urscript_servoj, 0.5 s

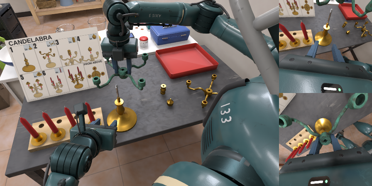R joints 98 11 -82 77 -84 101 -64, 490 -6 253, 0 0 -100, -76 -65 0, 35. L joints 22 71 -28 138 71 -45 4, 397 151 186, 50 -65 -57, -79 -61 0, 44. Torso joints 381. Base. Camera 91 284 635, 52 -48 -71, -70 -72 -3
servoj([1.7129, 0.1922, -1.4352, 1.3368, -1.4738, 1.7589, -1.1138]) # right
rq_move(174) # right
servoj([0.3823, 1.2345, -0.4919, 2.4152, 1.2375, -0.7865, 0.0747]) # left
rq_move(152) # left
set_torso([0.381])
set_base([0.000, 0.000, 0.0000])

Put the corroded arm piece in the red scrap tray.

servoj([1.6813, 0.4294, -1.4270, 1.4927, -1.4797, 1.7654, -1.2386]) # right
rq_move(255) # right
servoj([0.3810, 1.2358, -0.4914, 2.4165, 1.2361, -0.7856, 0.0759]) # left
